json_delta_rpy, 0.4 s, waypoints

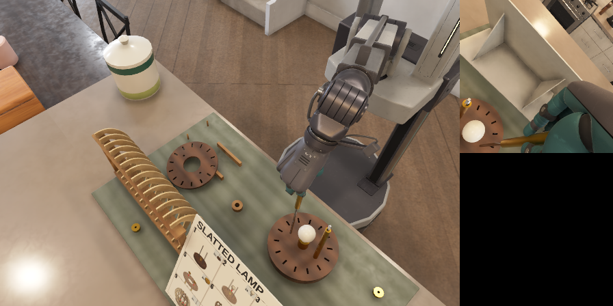R 683 235 1220, -19 -9 -98, 98 7 -20, 0, tips 16 37 122, 24 56 121, 5 46 119, -8 28 64, -17 31 56. Base. Camera 1025 435 1889, -35 -46 -81, -76 65 -5

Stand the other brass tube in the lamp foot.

{"arm": {"position": {"x": -0.2, "y": 0.9, "z": -10.4}, "thumb": {"thumb_x": 1.3, "thumb_y": 12.0, "thumb_z": -4.6}, "index": {"index_x": -2.3, "index_y": -9.6, "index_z": -3.3}, "middle": {"middle_x": 0.4, "middle_y": -2.2, "middle_z": -1.4}, "ring": {"ring_x": -0.2, "ring_y": 0.1, "ring_z": -1.5}, "little": {"little_x": 0.5, "little_y": 0.0, "little_z": 0.7}}, "base": {"forward": 0.1, "left": 0.1, "turn_left": 0.0}}
